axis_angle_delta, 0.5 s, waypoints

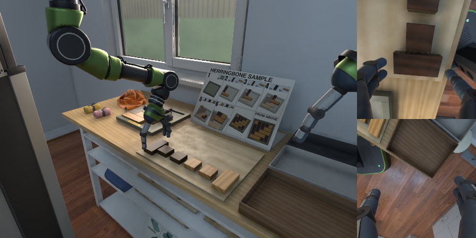R 659 -69 1074, 0 0 -100, 100 0 0, 126, tips 0 -75 146, 12 74 147, -12 74 147. L 244 319 833, 1 1 -100, -61 -79 -1, 105, tips 0 61 146, 12 -60 147, -12 -60 147. Base. Camera 384 -430 1269, -6 91 -42, 100 6 -1

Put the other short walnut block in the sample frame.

right position: 0.0 0.0 0.0
left position: 0.0 -0.1 -0.7; rotation: -0.85 -0.53 -0.07 0.1; gripper: 9.9; thumb: 0.0 -0.3 0.1; index: 0.0 0.3 0.1; middle: 0.0 0.3 0.1
base: 0.0 0.0 0.0
